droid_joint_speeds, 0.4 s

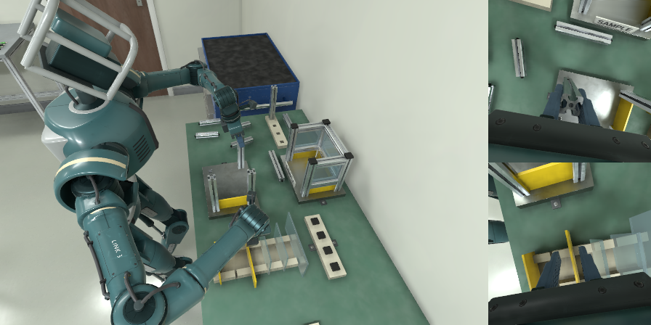R joints 88 73 -99 113 -79 68 -54, 396 -275 94, 0 34 -94, 100 -1 0, 32. L joints 80 29 -76 111 70 -99 77, 449 77 163, 25 0 -97, -1 -100 -1, 25. Torso joints 436. Base. Camera 302 -679 857, 14 67 -73, 98 -21 0

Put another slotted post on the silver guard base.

[-0.10, -0.02, -0.04, -0.04, -0.06, -0.11, -0.03, 0.71, 0.00, 0.00, 0.00, 0.01, 0.00, 0.00, 0.01, 0.63, 0.000, 0.000, 0.000, 0.000]
